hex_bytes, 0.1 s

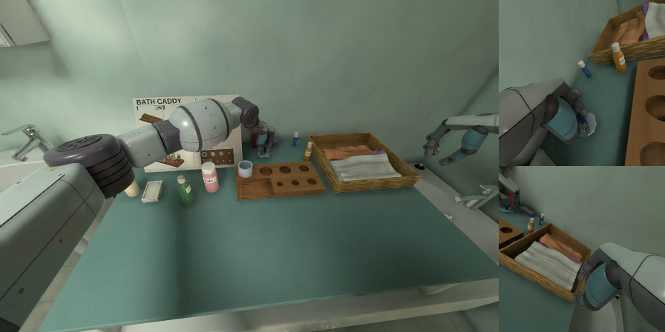R 589 340 438, -1 100 5, -10 -5 99, 26, tips 22 35 153, 30 81 154, 6 82 155. L 70 494 677, 0 100 0, -64 0 -77, 11, tips 21 -38 153, 30 -72 155, 6 -67 154. Base. Head -6 41. Camera 528, 0 66 75, 100 0 0

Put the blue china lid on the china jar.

800800800800800800C648008008008008008008008008008008017C6800800800FFF80A7F07FF800800800800800800800800800800800
